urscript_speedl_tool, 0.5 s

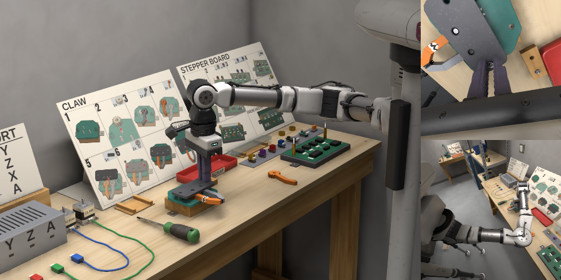R -37 723 1674, 0 100 0, -51 0 86, 10. Camera 796, -1 35 94, 100 3 0

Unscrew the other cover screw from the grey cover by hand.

speedl(in_tool([0.000, 0.000, -0.001, 0.01, -0.01, -1.10]), a=5)
rq_move(255)
